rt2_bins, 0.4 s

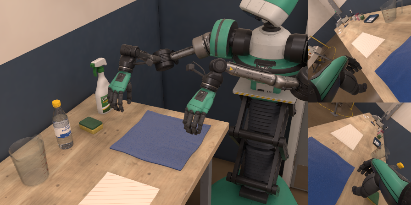R 509 -467 150, -2 0 -100, 100 -1 -2, 46, tips 15 16 124, 21 77 126, 4 77 125, -12 77 122, -27 80 110. L 579 -130 178, 0 -3 -100, -97 23 -1, 46, tips 15 -16 124, 21 -77 126, 4 -77 125, -12 -77 122, -27 -80 109. Camera 1517 254 859, -75 -43 -50, -47 88 -6

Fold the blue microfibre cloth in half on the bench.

0 185 123 103 128 128 128 174 128 132 128 128 124 128 128 125 128 128 125 128 128 124 128 151 97 86 125 125 105 176 128 124 128 128 132 128 128 131 128 128 131 128 128 133 128
